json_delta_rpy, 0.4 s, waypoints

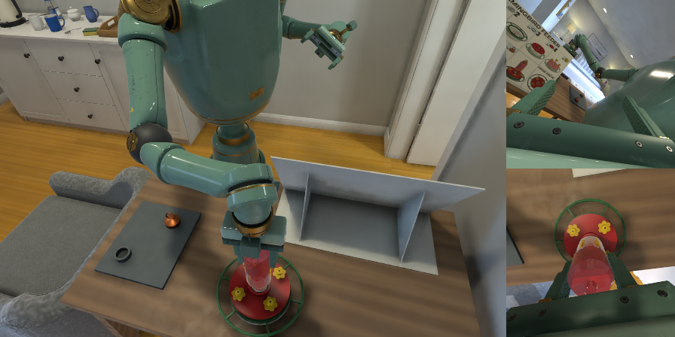R 521 -368 161, 1 0 -100, 82 57 0, 55. L 205 221 306, 30 -95 8, -80 -20 57, 110. Base. Camera 767 -572 715, -55 47 -69, 69 72 -6

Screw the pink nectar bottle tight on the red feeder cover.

{"right": {"position": {"x": 0.3, "y": 0.1, "z": -1.4}, "rotation": {"roll": -0.4, "pitch": 0.3, "yaw": -2.1}, "grip": 0.65}, "left": {"position": {"x": 0.4, "y": -0.3, "z": 0.2}, "rotation": {"roll": 0.2, "pitch": -0.1, "yaw": -0.2}}, "base": {"forward": 0.3, "left": 0.1, "turn_left": 0.0}}
